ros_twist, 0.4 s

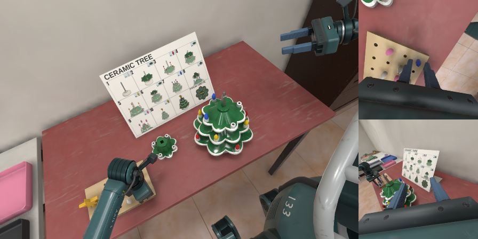R 484 -246 1111, 59 76 -26, 79 -61 0, 56. L 374 355 846, 0 0 -100, -98 -18 0, 28. Base. Camera 128 231 1518, 56 -13 -82, -43 -89 -15

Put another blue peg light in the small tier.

right_twist: {linear: {x: 0.000, y: 0.000, z: 0.000}, angular: {x: 0.00, y: 0.00, z: 0.00}}
right_gripper: {position: 0.056}
left_twist: {linear: {x: 0.000, y: 0.000, z: -0.037}, angular: {x: 0.00, y: 0.00, z: 0.00}}
left_gripper: {position: 0.028}
cmd_vel: {linear: {x: 0.000, y: 0.000}, angular: {z: 0.000}}
